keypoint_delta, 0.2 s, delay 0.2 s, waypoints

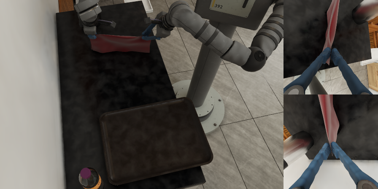R -230 821 843, -13 91 39, -2 39 -92, 2. L 20 824 839, -52 79 33, 1 -38 93, 2. Camera 1865, 0 85 53, 100 0 0

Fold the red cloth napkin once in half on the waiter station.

R500552427499481530499491525 L499547434501489518501497512
